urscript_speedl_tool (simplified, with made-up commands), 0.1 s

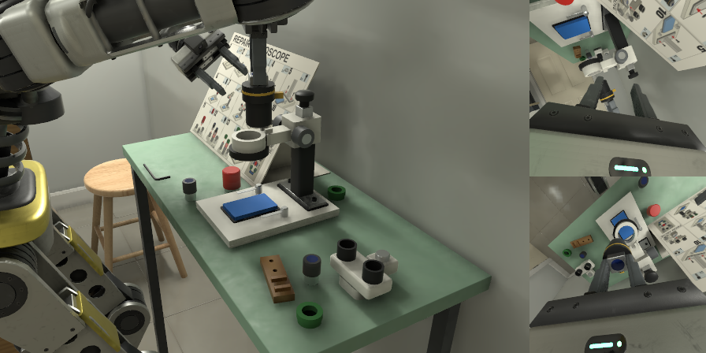R -12 200 774, 0 100 0, -12 0 99, 30. L -70 253 946, 66 41 -63, 72 -57 39, 50. Base. Camera 484, 0 44 90, 100 1 0

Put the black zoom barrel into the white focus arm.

right: speedl(in_tool([0.028, 0.061, 0.009, 0.02, 0.01, -0.65]), a=5)
right: rq_move(210)
left: speedl(in_tool([0.000, 0.000, 0.000, 0.00, 0.00, 0.00]), a=5)
left: rq_move(140)
set_base([0.000, 0.000, 0.00])
